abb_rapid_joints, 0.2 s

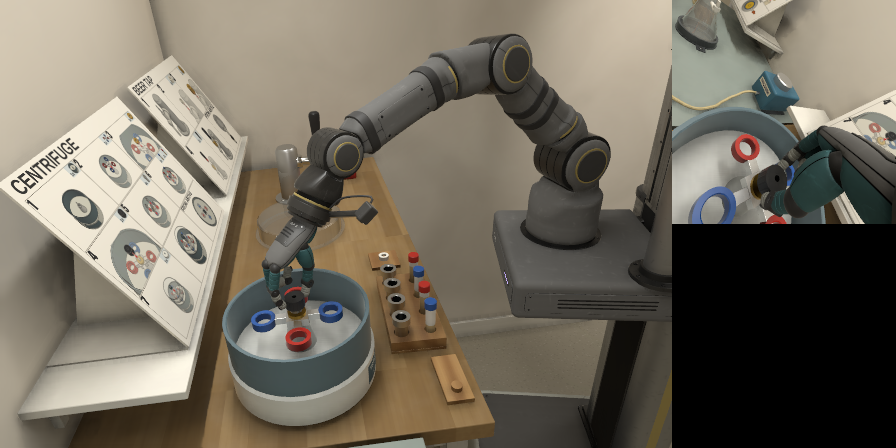R joints -25 36 15 74 -4 34 -8, 522 362 147, 0 0 -100, 71 71 0, 17, tips 11 18 105, 13 59 106, 6 38 58. Torso joints 530. Base. Camera 339 905 563, 17 -87 -47, -99 -15 -9
MoveAbsJ [-24.8,36.0,15.2,73.9,-4.2,34.4,-8.1], vmax, fine, tool0;
g_MoveTo 17.4;
Set_thumb [11.1,18.0,105.1];
Set_index [12.9,58.5,105.8];
Set_middle [5.7,37.6,58.1];
Set_torso [529.9];
Set_base [0.0,0.0,0.0];

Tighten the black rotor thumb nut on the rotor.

MoveAbsJ [-24.9,36.0,15.1,73.9,-4.2,34.5,-8.0], vmax, fine, tool0;
g_MoveTo 20.0;
Set_thumb [4.7,17.1,105.1];
Set_index [19.9,59.5,105.8];
Set_middle [5.7,37.6,57.4];
Set_base [0.0,0.1,0.0];
